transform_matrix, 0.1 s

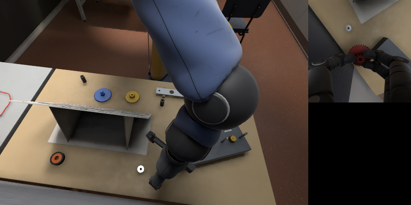R 467 -949 960, 0 0 -100, 8 100 0, 16, tips 0 -22 158, 15 18 159, -15 17 160. Base. Camera 465 -1059 1472, -29 45 -85, 80 59 4
matrix: -0.997 0.076 -0.005 0.467 0.076 0.997 -0.002 -0.949 0.005 -0.002 -1.000 0.960; gripper: 0.016; thumb: 0.000 -0.022 0.158; index: 0.015 0.018 0.159; middle: -0.015 0.017 0.160
base: 0.000 0.000 0.000

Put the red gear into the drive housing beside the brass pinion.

matrix: -0.997 -0.072 0.001 0.490 -0.072 0.997 0.004 -0.926 -0.002 0.004 -1.000 0.967; gripper: 0.002; thumb: 0.000 -0.017 0.155; index: 0.015 0.014 0.158; middle: -0.015 0.013 0.158
